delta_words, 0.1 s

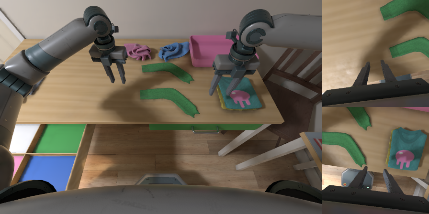R 244 458 370, 0 100 0, 100 0 0, 60. L -199 487 463, -1 100 0, 100 1 -10, 41. Base. Head 0 57. Camera 1365, 0 84 54, 100 0 0

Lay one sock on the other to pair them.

R right 0 L right 0 B538500500
